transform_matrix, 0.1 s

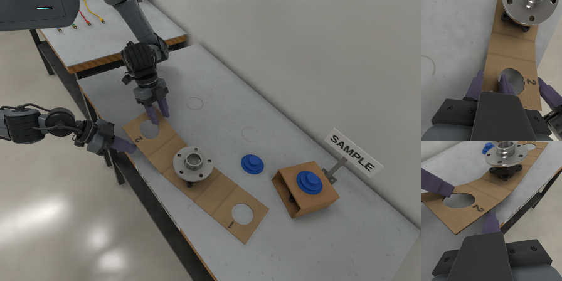R 457 198 36, 28 78 -56, 94 -34 0, 0. L 389 314 80, 33 18 -93, 47 -88 -1, 39. Base. Camera 954 156 710, -52 35 -78, 40 91 14
right matrix: 0.193 0.941 0.277 0.457 0.527 -0.338 0.780 0.198 0.828 -0.004 -0.561 0.036; gripper: 0.000
left matrix: 0.818 0.469 0.331 0.389 0.433 -0.883 0.182 0.314 0.378 -0.005 -0.926 0.080; gripper: 0.039
base: 0.000 0.000 0.000

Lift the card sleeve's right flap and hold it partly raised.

right matrix: 0.193 0.941 0.279 0.448 0.526 -0.339 0.780 0.216 0.828 -0.004 -0.561 0.033
left matrix: 0.819 0.470 0.328 0.391 0.434 -0.882 0.181 0.315 0.375 -0.006 -0.927 0.085; gripper: 0.036
